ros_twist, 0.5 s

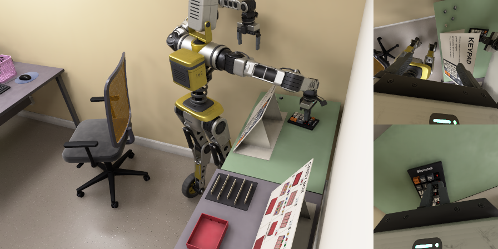R 331 -476 58, 0 0 -100, -99 -14 0, 15. L 260 -131 422, 0 0 -100, 0 -100 0, 110. Base. Camera -1010 -1199 1197, 47 64 -61, 74 -66 -12

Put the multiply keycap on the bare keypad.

right_twist: {linear: {x: 0.016, y: 0.007, z: -0.007}, angular: {x: 0.00, y: 0.00, z: 0.00}}
right_gripper: {position: 0.012}
left_twist: {linear: {x: 0.000, y: 0.000, z: 0.000}, angular: {x: 0.00, y: 0.00, z: 0.00}}
left_gripper: {position: 0.110}
cmd_vel: {linear: {x: 0.000, y: 0.000}, angular: {z: 0.000}}
